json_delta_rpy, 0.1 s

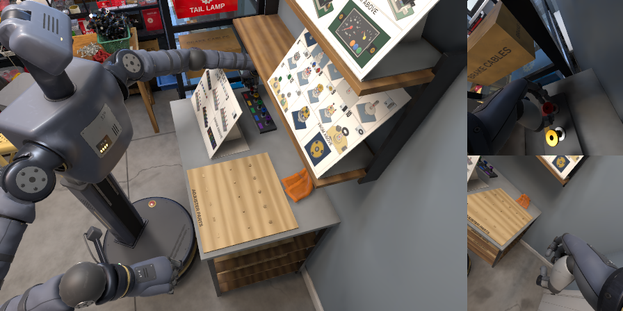R 443 -301 351, 0 0 -100, 76 65 0, 11, tips 17 28 107, 17 66 108, 6 43 74, -10 40 66, -21 39 60. L 382 742 66, 11 -9 -99, 75 -64 14, 30, tips 15 -24 124, 24 -69 125, 6 -69 125, -10 -40 66, -21 -39 59. Base. Camera 661 -401 1082, -19 55 -81, 95 31 -1

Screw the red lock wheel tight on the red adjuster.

{"left": {"rotation": {"roll": 0.1, "pitch": 0.0, "yaw": -0.4}, "grip": 0.30, "thumb": {"thumb_x": -0.2, "thumb_y": -1.4, "thumb_z": 0.0}, "index": {"index_x": 0.0, "index_y": 2.5, "index_z": 0.0}, "middle": {"middle_x": 0.0, "middle_y": 1.8, "middle_z": 0.1}}}
